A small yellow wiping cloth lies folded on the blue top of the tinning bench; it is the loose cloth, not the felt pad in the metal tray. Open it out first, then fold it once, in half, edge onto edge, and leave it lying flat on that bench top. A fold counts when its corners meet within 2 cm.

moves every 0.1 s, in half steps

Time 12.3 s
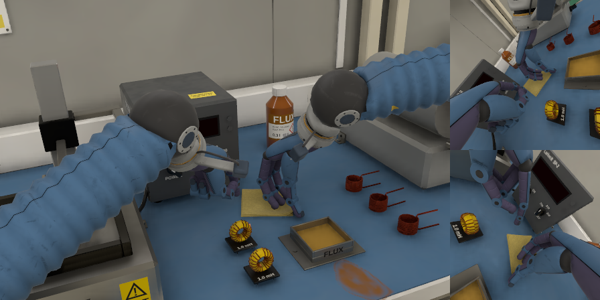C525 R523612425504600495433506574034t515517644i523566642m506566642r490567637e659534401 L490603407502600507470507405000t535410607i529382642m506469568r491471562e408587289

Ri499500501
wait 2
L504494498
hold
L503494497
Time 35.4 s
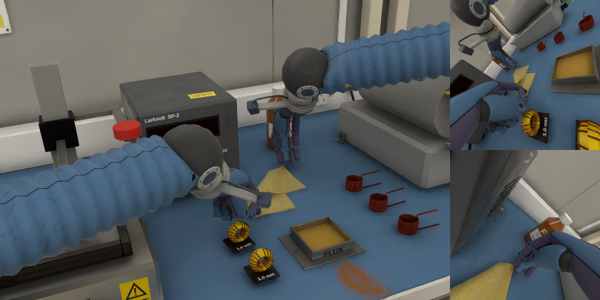C525 R527609466501600500491500600000t515540643i524547643m506548643r490546638e646533402 L499615409504600509467510406000t535410607i529382642m506469568r491471562e404559293

Rt500496499 L498486496e504484508
Rt500491500i500504500m500504500r500506500 L496462492
Rt500482500i500512500m499509500r500513500 L492436478496496502500i500502500
R501492496499500502500t499477500i499513500m500515500r500518500 L487422463499494502500i501496498
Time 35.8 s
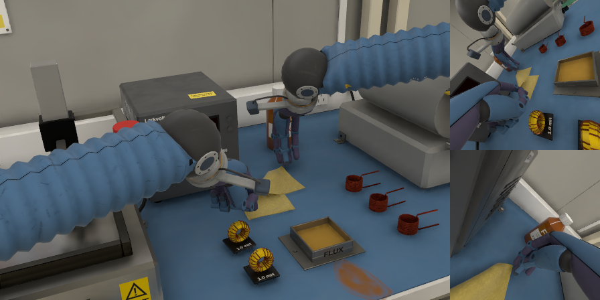C525 R527609466501600500491500600002t515535644i524552643m506552643r490552638e646533402 L498608407503600507468508406000t535410607i529388644m506469568r491471562e403554291

R502476486497502503500t499481500i499514499m500514499 L478424448499490502500i501495498e481464461
R499460473498504506500i499508499r500508500 L473436439499486502500i501496499
R490464447493508512500t500494499 L472456430499484502500i500498499
R481480427487514518500 L472474430499486502500
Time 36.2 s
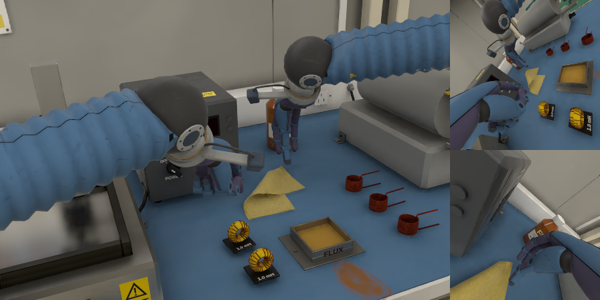C525 R525603460495600497494502600031t515519644i523565642m506565642r490566638e648531402 L492595394502600508477508403000t535410607i530382642m506469568r491471562e398548280

R477494418487516518500t500498500 L476486444498488499500
R477500424487514515500 L484488460498492499500
R480508439491508511500t500499500i500499500 L495492478499496502500
R486512460495504506500e490510502
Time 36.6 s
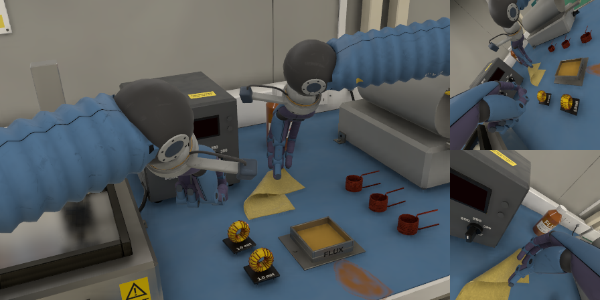C525 R519603444484598491503510599033t515518644i523565642m506565642r490566638e650533402 L488593385501600507483507402000t535410607i530382642m506469568r491471562e395548271

R494508479e489502501
Re492502501
hold
L501498498
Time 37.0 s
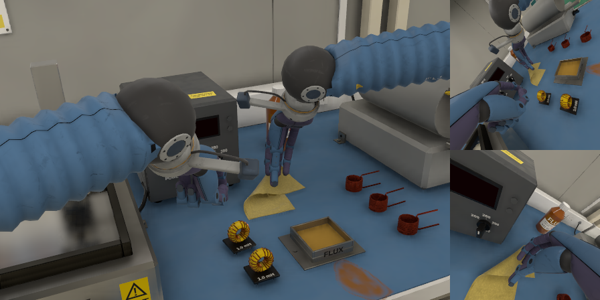C525 R518605441482598490503511599032t515518644i523565642m506565642r490566638e649533402 L488593385501600507483507402000t535410607i530382642m506469568r491471562e395547272

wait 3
R503496500
hold
hold
R503516500
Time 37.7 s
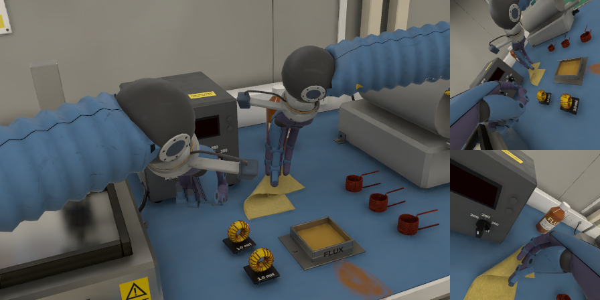C525 R518605442482598490503511599032t515518644i523565642m506565642r490566638e649533402 L488593385501600507483507402000t535410607i530382642m506469568r491471562e395547271

R503534500
R503534500
R504522498
R503508497
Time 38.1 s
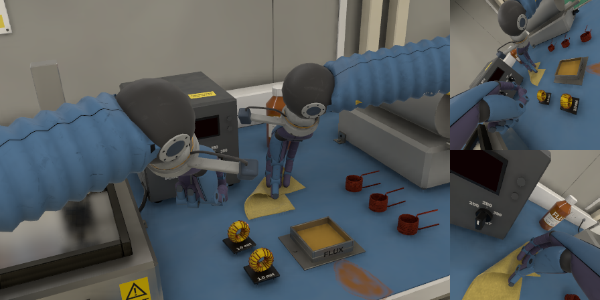C525 R518612442482598490503511599032t515518644i523565642m506565642r490566638e649536402 L488593385501600507483507402000t535410607i530382642m506469568r491471562e395547272

hold
R501498498
hold
Rm501500501
R501498498503508500500
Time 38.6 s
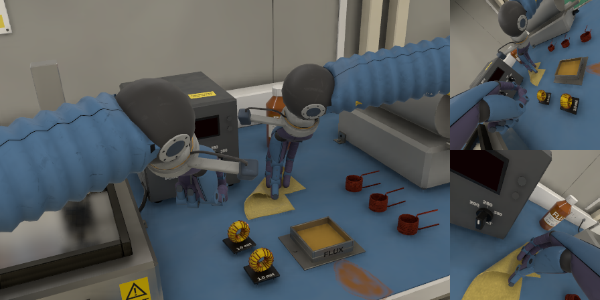C525 R518612442482598490504511599031t515518644i523565642m506564642r490566638e649536402 L488593385501600507483507402000t535410607i530382642m506469568r491471562e395547271

R500498497507514501500
hold
R501498498m500502501
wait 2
R502498501t500504500i500497500m500497500r500496500
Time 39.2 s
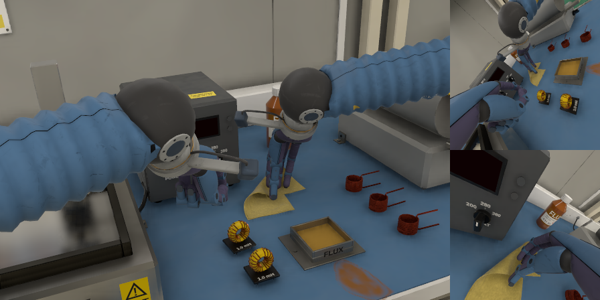C525 R518612442482598494510508599031t515518644i523565642m506564642r490566638e647536403 L488593385501600507483507402000t535410607i530382642m506469568r491471562e395547272

R502498504500502500500t500505500i500495500m500495500r500495500
R503498505t500505500i500495500r500495500
R503498505t500506500i499497499m500499500r500494500
R502498504t501516500i499492497m499496499r500494500
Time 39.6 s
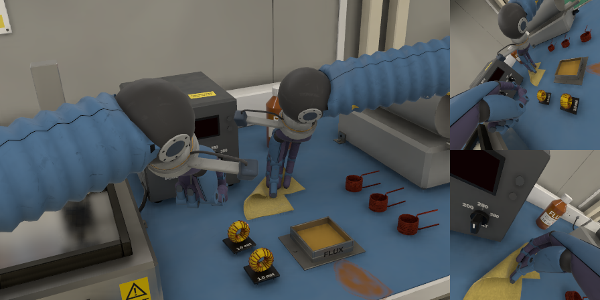C525 R518612443482598494510508599020t515524644i523559642m506559641r490560638e647536403 L488593385501600507483507402000t535410607i530382642m506469568r491471562e395547271

Rt501524499i498488496m499494498r500495500
Rt501517499i499491498r500496500
Rt500506499i500496500m500496500r500494500
R503498500t500500499i500498501m500497501r500494500
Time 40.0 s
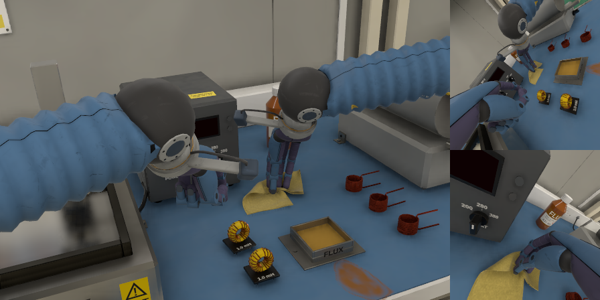C525 R518612443482598494510508599000t515539644i522551640m505554640r490553638e647536403 L488593385501600507483507402000t535410607i530382642m506469568r491471562e395547271

Rt500498500i500498501r500495500
Rm500497501r500496500
Rt500499500i501499501r500497500
Rt500499500
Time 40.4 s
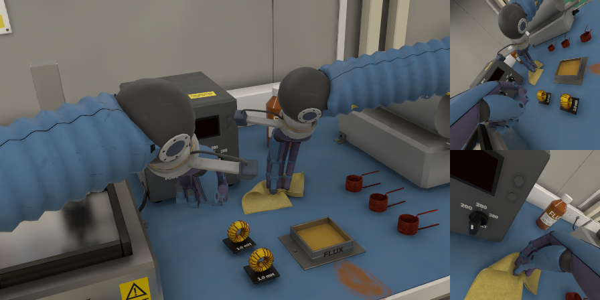C525 R518612444482598494510508599000t515537644i522550641m506551642r490547638e647536403 L488593385501600507483507402000t535410607i530382642m506469568r491471562e395547272

hold
Rr500499500
R501496498t500498500i500501500m500501500r500501500
R501492498t500493500i500506500m500506500r500508500
Rt500487500i500511500m500511500r500512499
R503492500t500488500i500511500m500510500r500509499
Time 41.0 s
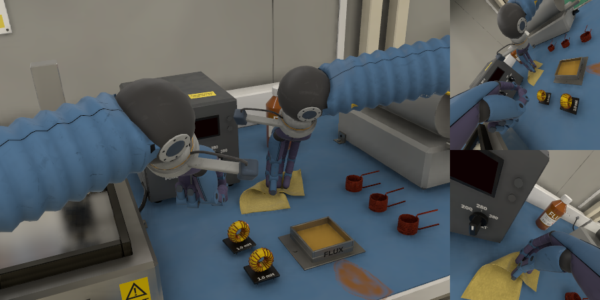C525 R518612443482598494510508599016t515527644i523557642m506558642r490555637e647536403 L488593385501600507483507402000t535410607i530382642m506469568r491471562e395547271

Rr500510500
hold
R501490498
R501484498r500501500
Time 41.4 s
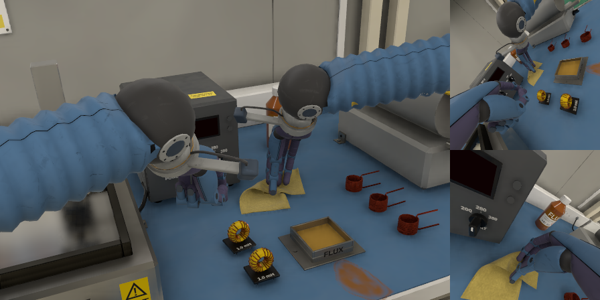C525 R518610444482598494510508599024t515523644i523562642m506562642r490563637e647536403 L488593385501600507483507402000t535410607i530382642m506469568r491471562e395547271

R503484497
R504490498
hold
hold
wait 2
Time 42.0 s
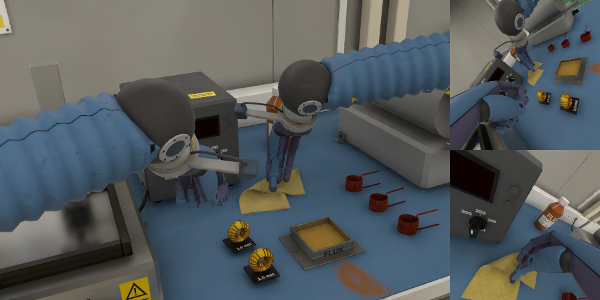C525 R518609443482598494510508599024t515523644i523562642m506562642r490563637e647535402 L488593385501600507483507402000t535410607i530382642m506469568r491471562e395547271

hold
R500498497
hold
hold
R504492498500498500500
